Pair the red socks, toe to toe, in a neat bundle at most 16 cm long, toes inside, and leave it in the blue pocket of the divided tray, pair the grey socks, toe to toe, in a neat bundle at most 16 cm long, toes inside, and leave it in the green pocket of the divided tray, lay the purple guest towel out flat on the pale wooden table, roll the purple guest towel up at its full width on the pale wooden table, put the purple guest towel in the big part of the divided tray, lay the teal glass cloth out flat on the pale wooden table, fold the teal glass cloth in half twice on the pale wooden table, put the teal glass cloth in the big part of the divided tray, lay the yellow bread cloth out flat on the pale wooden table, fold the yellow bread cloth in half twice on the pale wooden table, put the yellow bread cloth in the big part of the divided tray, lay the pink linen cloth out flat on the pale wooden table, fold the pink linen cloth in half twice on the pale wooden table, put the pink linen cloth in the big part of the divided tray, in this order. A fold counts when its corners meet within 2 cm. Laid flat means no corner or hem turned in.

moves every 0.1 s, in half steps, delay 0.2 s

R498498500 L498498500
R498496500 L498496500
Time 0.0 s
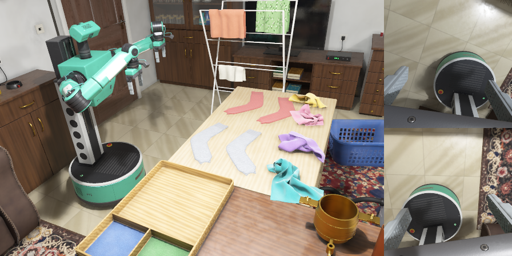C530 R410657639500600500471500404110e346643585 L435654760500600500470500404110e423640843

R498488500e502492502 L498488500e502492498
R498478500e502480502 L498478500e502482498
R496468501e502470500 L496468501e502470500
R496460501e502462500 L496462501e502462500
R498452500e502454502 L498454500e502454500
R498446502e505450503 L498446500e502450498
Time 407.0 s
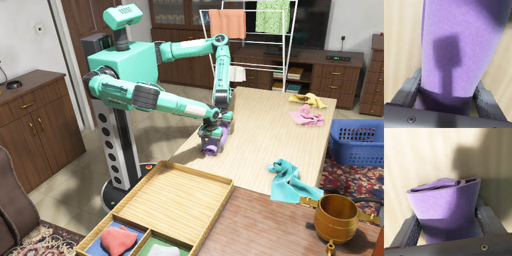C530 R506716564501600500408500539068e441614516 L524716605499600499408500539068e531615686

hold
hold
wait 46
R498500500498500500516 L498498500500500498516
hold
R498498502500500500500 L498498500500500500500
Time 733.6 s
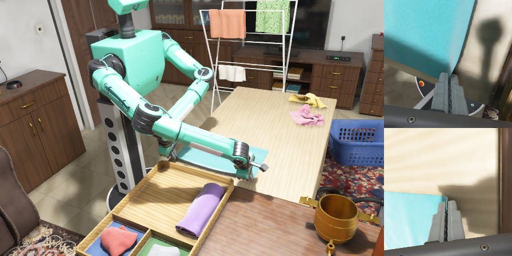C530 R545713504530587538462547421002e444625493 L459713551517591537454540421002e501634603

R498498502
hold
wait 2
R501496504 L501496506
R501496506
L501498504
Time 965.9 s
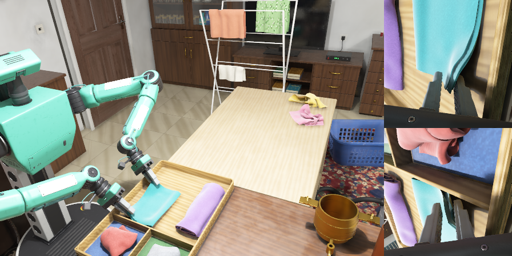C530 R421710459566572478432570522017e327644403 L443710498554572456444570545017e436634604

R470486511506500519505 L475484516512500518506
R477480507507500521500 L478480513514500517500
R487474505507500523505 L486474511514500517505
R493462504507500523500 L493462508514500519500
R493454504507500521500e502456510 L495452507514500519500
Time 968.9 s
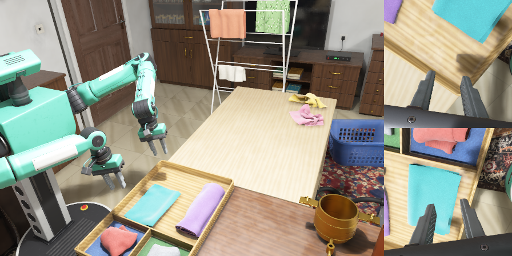C530 R413678460520598497403520512039e327623408 L451680515520598496402521507037e430613608

R489490496499486506500 L532502542492462502505e497502533
R487492497499488504500 L532502544492462502500e495500534
R483492497499488504500 L534500546492462500500
R481494496499488506500 L535502550492464500500
R481492496499486506505 L538502553492464502500
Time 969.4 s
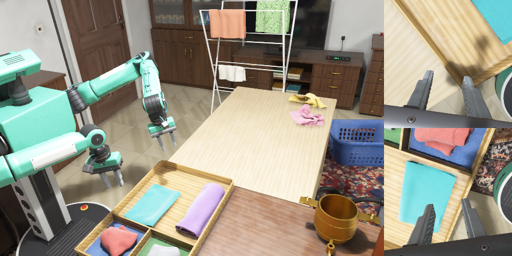C530 R411675459516599498401516500037e326622407 L460680526520598496406518473042e429615618

R481494496499486504500 L540502555492464502500
R479494496499486504503 L538502555492462502500e491506535
R476494495499488506500e491492498 L537504558492462502500e489504537
R474494495499488506500e489490498 L538506561492462500500e490508539
R472494496499486506500 L539510565492464502500e490514539
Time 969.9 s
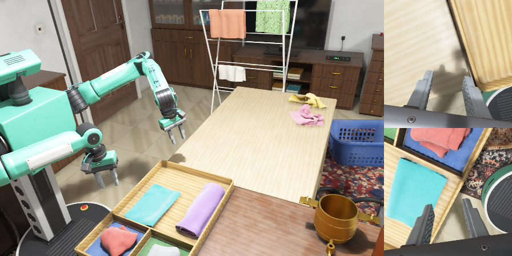C530 R406673458511599499401511488040e324622406 L470681540520598495420513442042e427617629

R470498494499486506500 L539512567492464502500e491516537
R470496492499486504500 L543510568492464502500e491516537
R468496495499486504505 L546508570494462501504e491514535
R468498493499488506500 L546510572494462501500e490516531
R469496490501488506503 L548510574492464500500e490516529
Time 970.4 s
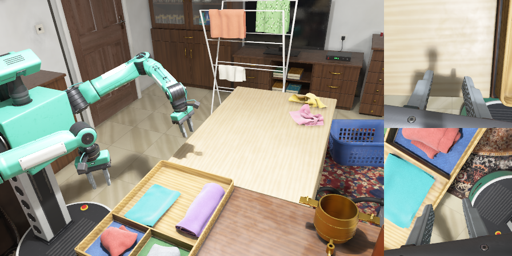C530 R399672457506600500403506476040e319621404 L482683557520598495443507418046e424622640

R470496492501486506500 L549510577492464500500e490516529
R468496495499486504500 L550508579492464502500e491514524
R472500496499490504500 L539508565494470501500
R480502494499494504500 L527506548496478501503
R489502494500496502500 L513502524
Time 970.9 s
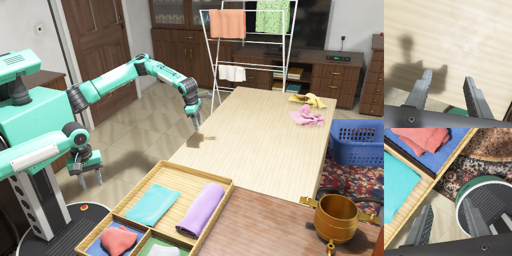C530 R392671455502600500406502465043e315621402 L494686576520598495472500404046e421626648

L504502507500496498495
hold
hold
hold
hold
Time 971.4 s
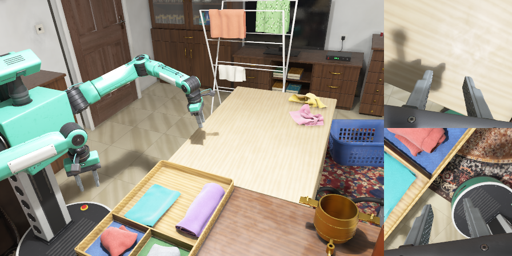C530 R391671455501600500407501464043e314622401 L496686579521598495477500403044e420627649

hold
hold
R496500499 L495498497
hold
R496502499 L498498498
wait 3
B501503500
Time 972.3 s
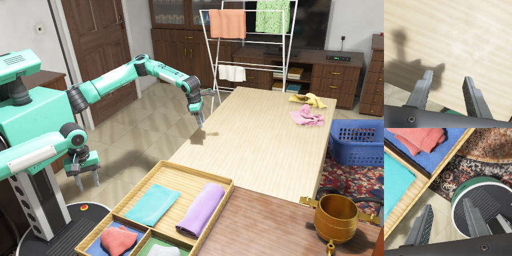C530 R390671454501600500407501464043e314622401 L496686579521598495477500403044e420627649

B503509500
B505516500
B507522500
B509528500
B512534499
B514540499
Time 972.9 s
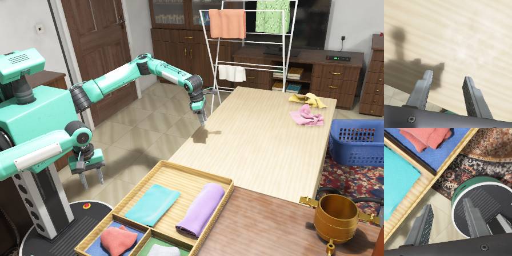C530 R396671459501600500407501464043e321622408 L502686584521598495477500403044e427627655

B515546500
B517550499
B519554499
B520558499
B521563500
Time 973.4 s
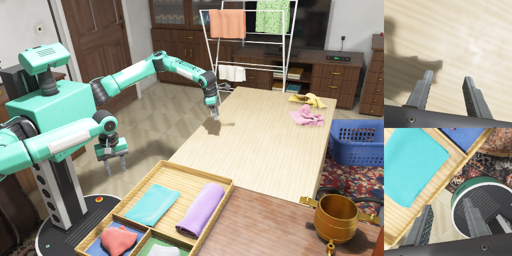C530 R415672476500600500407500464043e336623423 L521687600520598495477499403044e447625670

B522567500
B523569500
B524571500
B524572500
B524572500
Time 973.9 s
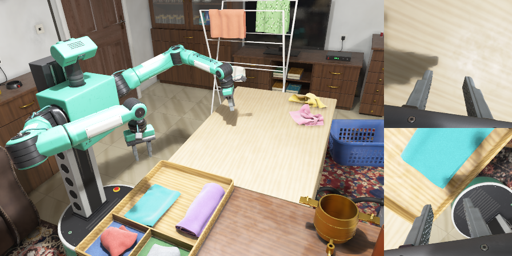C530 R440671499501600500407501464043e362623447 L546686624521598495476500403044e474625695

B524573499
B524572499
B524571499
B523568499
L510514516498500502500 B523567500
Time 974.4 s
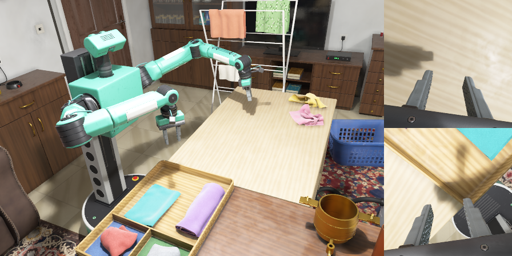C530 R467671525501600501407502464043e392622474 L574684649521598495476500403044e503625721

B522566501
B521562500
B519557499
B517553499
B516547500
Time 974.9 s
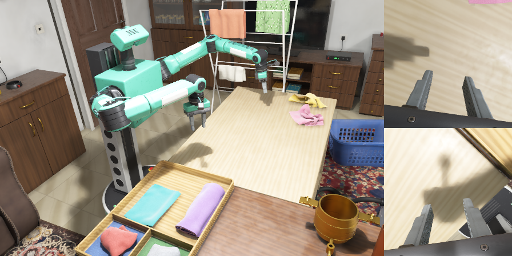C530 R495671550501600500407500464043e420621499 L602686674520598494476499403044e529626746

B514542500
B512537500
B510532499
B509525500
B506518500
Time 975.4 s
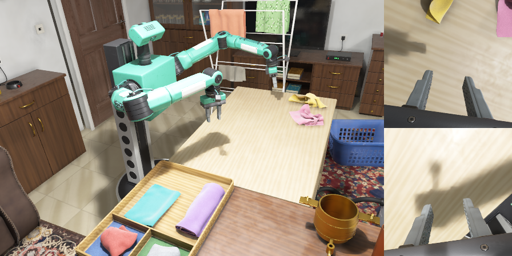C530 R513671565501600500407501464043e436621514 L619686689520598495476500403044e545626760

B504511500
B502505500
hold
hold
hold
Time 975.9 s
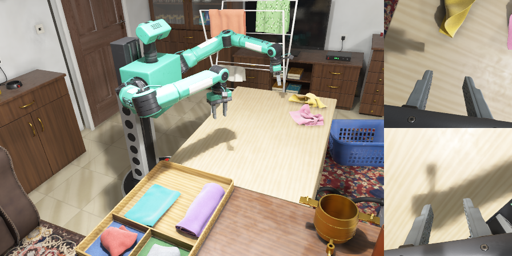C530 R518671570501600500407501464043e441621517 L625686694520598495476500403044e550626764

hold
L514510499500504500504
L532522495500508502510
L552540493500514502500
L562552493502516502507
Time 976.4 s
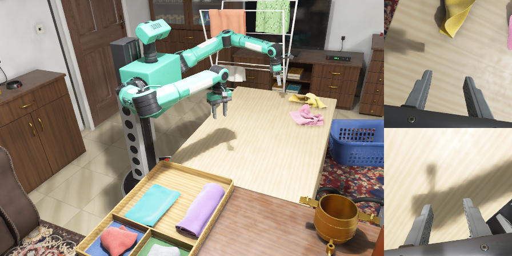C530 R518671570501600500407501464043e441621517 L627688694520598494474500403054e551627762

L558558496502518502500
L550558493502518502500
L536554494500516502500e524526452
L525548495500512502500
L516542497503508503500
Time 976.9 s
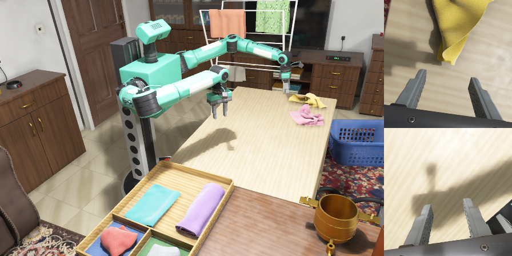C530 R518671570501600500407501464043e441621517 L641702692516599493460500408061e558634749

L512540497503506503504
L507534496
L503530497
L500520498
L498512500
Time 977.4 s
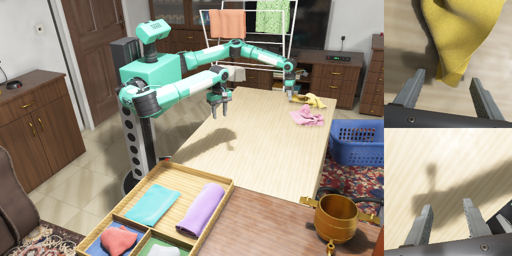C530 R518671570501600500407501464043e441621517 L646713691513599493455500411065e561640743

hold
hold
L498496498500500500503
hold
L498498498500500500494
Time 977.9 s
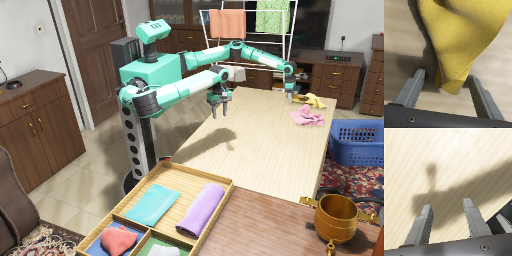C530 R518671570501600500407501464043e441621517 L646716691513599493455500411065e561641743

L498498500
hold
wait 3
L498496500
L498494500
hold
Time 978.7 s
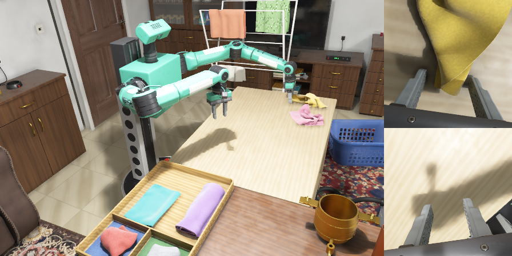C530 R518671570501600500407501464043e441621517 L646716691513599493455500411062e561641743

L496496501
hold
hold
L498498500500500500486
L498500498500500500472
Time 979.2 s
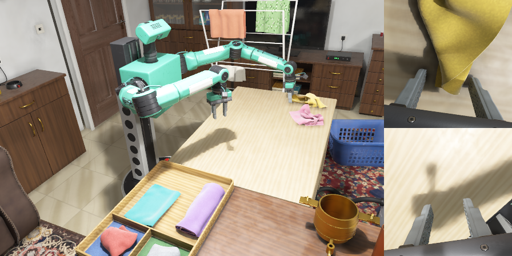C530 R518671570501600500407501464043e441621517 L646716691513599493455500411062e561641743

hold
hold
L498498500500500500486
hold
hold
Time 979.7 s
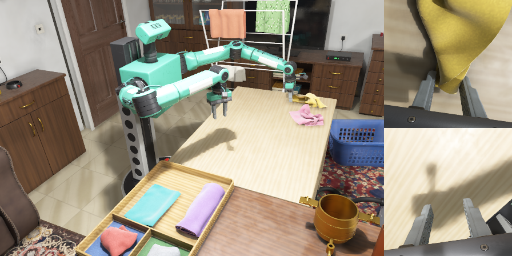C530 R518671570501600500407501464043e441621517 L646716691513599493455500411020e561641743

hold
L496496501500500500490
hold
L498500500500500500497
hold
L498500498502500500505
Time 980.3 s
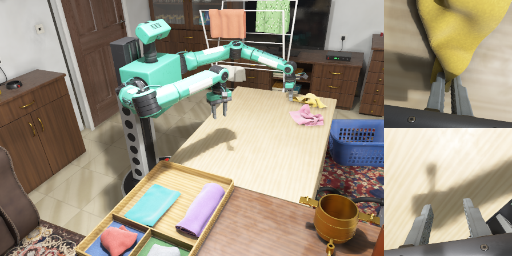C530 R518671570501600500407501464043e441621517 L646716691512599493455500411005e561641743

hold
L496496501500500498495
hold
L498496500
hold
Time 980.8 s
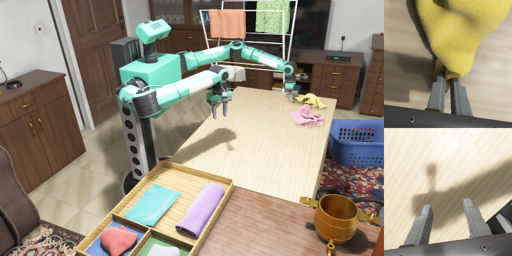C530 R518671570501600500407501464043e441621517 L646716691513599494455500411009e561641743

hold
hold
hold
hold
hold
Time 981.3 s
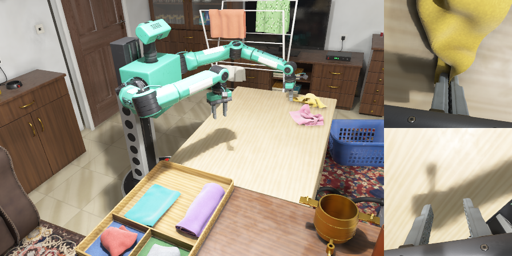C530 R518671570501600500407501464043e441621517 L646716691513599493455500411002e561641743

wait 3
R498498500502502500500 L496488501500502502500
R496498501504504501500 L494476501
R496498499507506503500 L492464502502502502500e500482492
R495498497507508503500 L488456503503504503500
R495498497509508502500 L488446503
R496498499509508504500 L487440507501504504500
R494500499513510503500 L486434509503508503500
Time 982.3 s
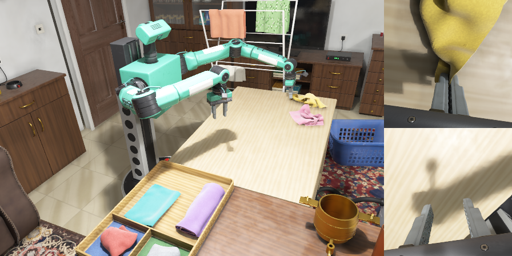C530 R518671569499600504405501469043e440623517 L644709692511599494453500412002e561637744

R494500499517514503500 L482428510503512505500
R493502497519516504500 L471420510503514505500e491466508
R493504497519514504500 L462416512505514505500e487460515
R493506497521514502500 L454414514505516505500e484462522
R491506496521516502500 L450416513503516505500e482470522
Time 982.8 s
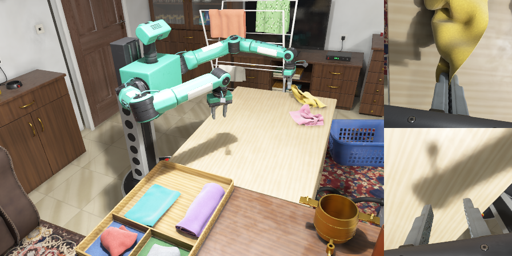C530 R517672569497598518402501480043e437626514 L640691694507600496445500416002e558628748

R493506495521516502500 L447420511503516505500e482472522
R493506497519514504500 L445424512503514505500e484474520
R494506499521514504500 L448428513503514505500e484476520
R494506501521516502500 L448436515503516505500e484480520
R494504499522516499500 L447440509503516503500
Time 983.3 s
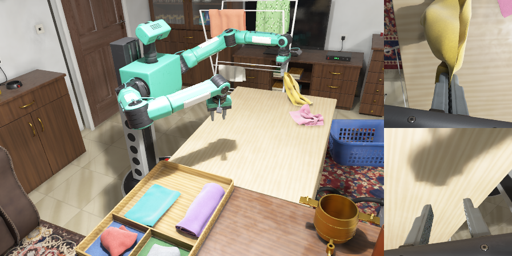C530 R515674569498593536400500493043e431632511 L627670698502600498434500425002e552621756

R494504499526516497500 L442442504502514502500
R493506497528516496500 L436446499500512502500
R493508497528516496500 L432448496500514502500
R493508497526514497500 L431450492500514500500
R492508500526514497500 L430454488500514500500
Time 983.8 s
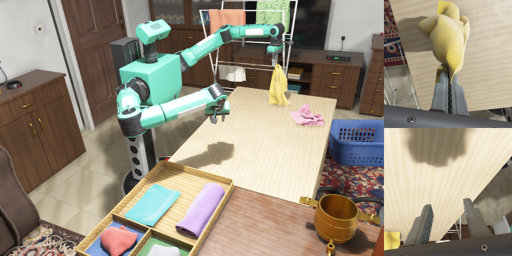C530 R514676568506583556400502508043e423640508 L613656699500600500425500434002e546618764

R490510500528516496500 L427458483500514502500e484484514
R490510500528516496500 L427462475500514502500
R492508500528516496500 L430468470500512500500
R495508503526516497500 L438476468500512500500
R497508505522514495500 L443484465500512502500
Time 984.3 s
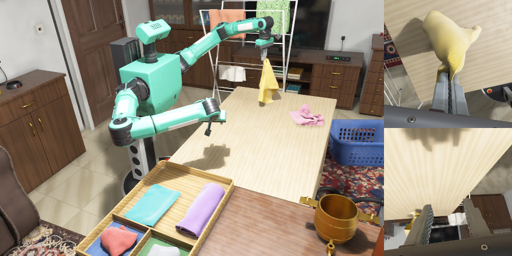C530 R513678568517567572402501522043e412648506 L595645695500600500417501444002e543615768

R499506504519510494500e477516499 L447490460498512502500e501484487
R497508505517510494500 L447492454498512500500
R495508505515508495500 L446490448500512500500
R495508505515508493500 L445488442500510500500
R497508503513508493500 L443488436500510500500e508472461
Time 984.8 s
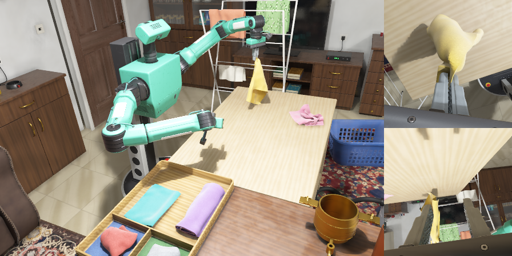C530 R512681569528552581406500533043e405653506 L581642685500600500412500453002e543611765

R497510505513508493500 L441490433498510500500e507470458
R497510505515508495500 L440492431498510500500e510470453
R497508505515508495500 L440494429500510500500e513472446
R497508505515508493500 L439492425500510500500e512468440
R497508505515508493500 L438492419498510500500e510468432
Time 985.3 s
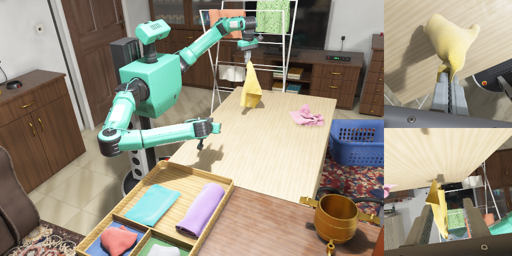C530 R512683570537539584408501539043e400657506 L566640667500600500408500460002e545603754

R497508505513508495500 L437494415498510500500e509468427
R497508507513508495500 L436498411498510500500e509470418
R497506507513508493500 L438500409500510500500e506470413
R499506506511506494500 L448502421500508502500e504478421
R499506504507504496500 L465502440498506500500e504486440
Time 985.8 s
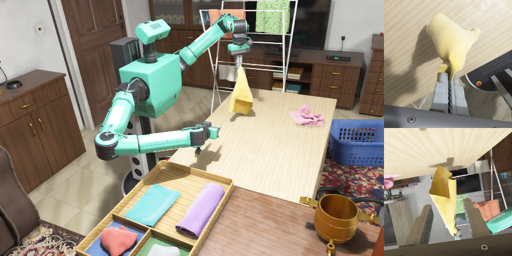C530 R511686571545526586411500546043e396662507 L550639645501600500405501469002e547595735

R501502504504502499500 L484500471498504500500
L494498493
hold
R498498502
hold
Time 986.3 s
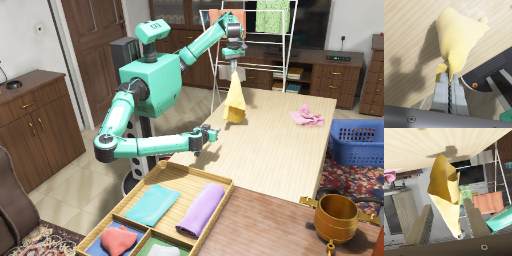C530 R511687572547521586412500548043e395663507 L544640634500600500404500472002e547592727

hold
R499496504 L501500504
L501500506
R501496504
hold
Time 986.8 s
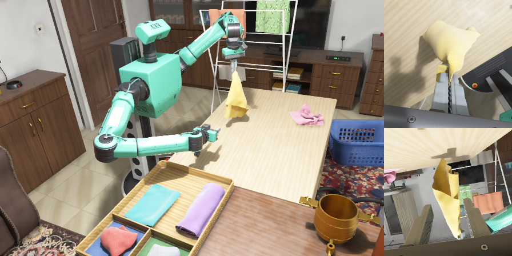C530 R511687572547521586412500548043e395663507 L544640635500600500404500472002e547593727

hold
R498498502
hold
hold
hold
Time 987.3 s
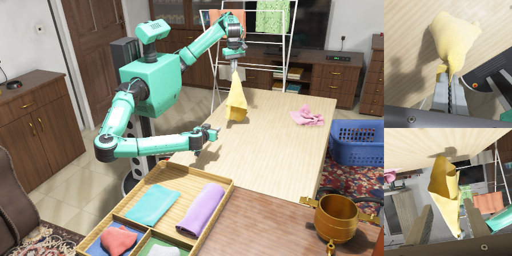C530 R512687572547521586412500548043e396663507 L544640635500600500404500472002e547593727

R498496502 L498496502
R498488502e504492499 L498488502e500492498
R498478502e504482499 L498478502e500480498
R498466502e504470499 L498468502e502470498
R498458502e504462499 L498458502e502464498
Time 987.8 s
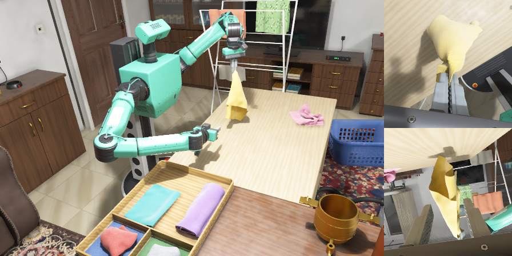C530 R512685572547521586412500548043e395661507 L544638635500600500404500472002e547591727

R500448502e504458499 L498450502e502460498
R498448502e504458499 L498446502e502458498
R498454502e502458500 L498452502e502458498
R498456502e504458499 L498456502e502458498
R500456502e504458499 L499458504e502458498
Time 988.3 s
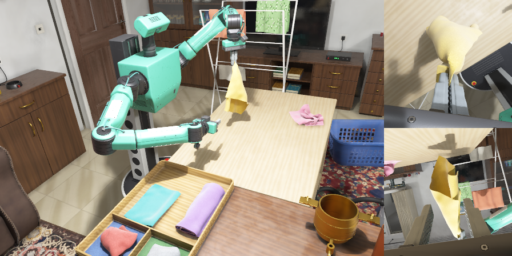C530 R511674572547521586412500548043e395650507 L544627635500600500404500472002e547580727

R498454502e504458499 L499456504e502458498
R498454502e504458499 L498454502e502458498
R498456502e504460499 L498456502e502460498
R498458502e504462499 L498460502e502462498
R498460502e504462499 L498460502e502462498
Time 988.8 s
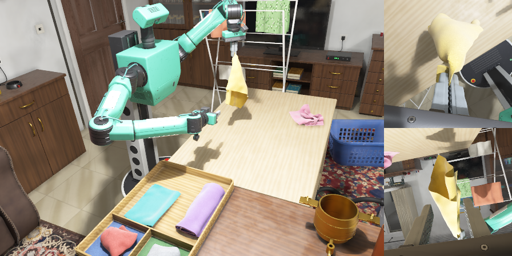C530 R511663572547521586412500548043e395639507 L544615635500600500404500472002e546569727

R498456502e504460499 L498456502e502462498
R498456502e504462499 L499456504e502462498
R498460502e504462501 L499460504e503462497
R498460502e504460501 L498460502e503460497
R500454502e506456499 L500456502e502458498
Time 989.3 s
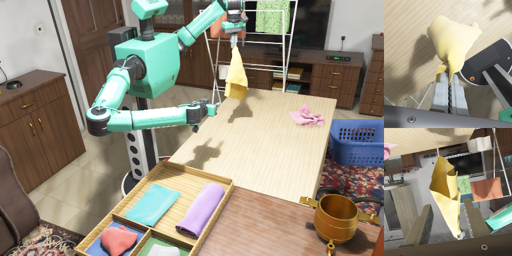C530 R511652572547521586412500548043e395629507 L544605635500600500404500472002e546558727

R501454504e504458499 L498454502e502458498
R499456504e504460499 L499456504e502458498
R498456502e504460499 L499456504e502458498
R498456502e504458499 L498458502e502460498
R498456502e504460499 L498458502e503462497
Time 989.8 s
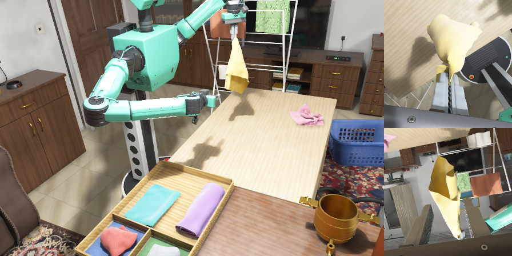C530 R512641572547521586412500548043e395618507 L544594635500600500404500472002e546547727

R498462502e504462501 L498464502e503462497
R498472502e504466501 L498470502e504466499
R498484502e506478501 L498482502e503478497
hold
hold
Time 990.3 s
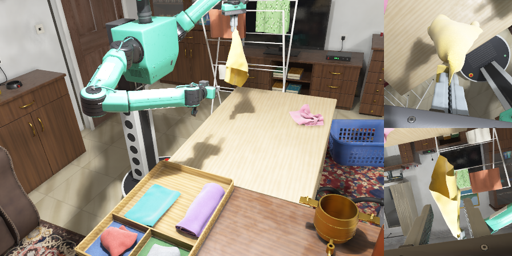C530 R511632572547521586412500548043e395608507 L544585635500600500404500473002e547538727

hold
hold
R499496504
hold
hold
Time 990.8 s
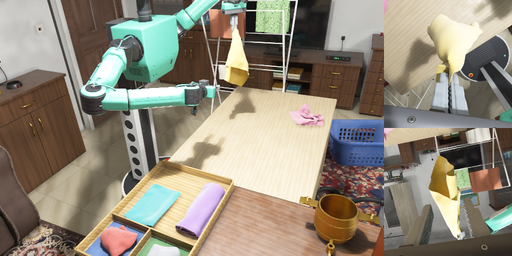C530 R511632572547521586412500548043e395608507 L544585635500600500404500472002e547538727

hold
hold
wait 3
L497514505
L493532506
L491552508
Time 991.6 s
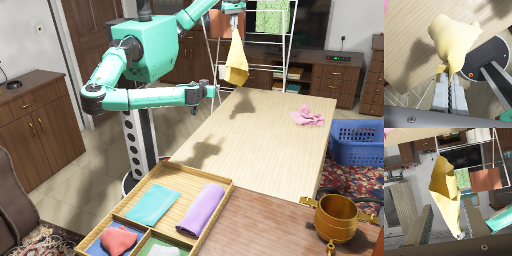C530 R512632572547521586412500548043e395608507 L544586635500600500404500472002e547538727

L490566508
L488574509e515524503
L488576509e513522501
L488572511498500500500e515524503
L486572511e517528503
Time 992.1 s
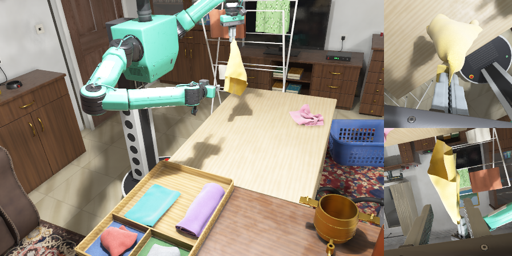C530 R512632572547521586412500548043e395608507 L541603636500600500404500472002e550543728

L488574513e516528499
L490574512e516528497
L491560508
L491542506
L493522506
